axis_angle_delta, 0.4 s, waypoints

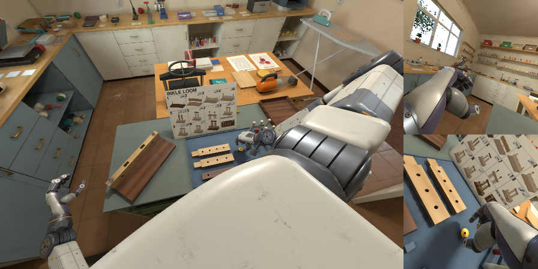R 276 -457 921, 0 0 -100, 100 8 0, 24, tips 15 19 124, 15 74 125, 7 43 74, -10 41 66, -22 39 59. L 581 290 1007, 68 -67 -31, -70 -46 -55, 46, tips 15 -16 124, 20 -77 125, 4 -77 125, -13 -78 121, -28 -80 109. Base. Camera 107 -43 1610, 45 -34 -83, -61 -79 0

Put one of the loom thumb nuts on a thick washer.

right position: 0.1 -1.1 -3.9; gripper: 2.5; thumb: 0.0 0.0 0.0; index: 0.1 0.0 0.0; ring: 0.0 0.0 0.0; little: 0.0 0.0 0.0
left position: 0.0 0.0 0.0; gripper: 4.6; thumb: 0.0 0.0 0.0; middle: 0.0 0.0 0.0; ring: 0.0 0.0 0.0; little: 0.0 0.0 0.1
base: 0.0 0.0 0.0
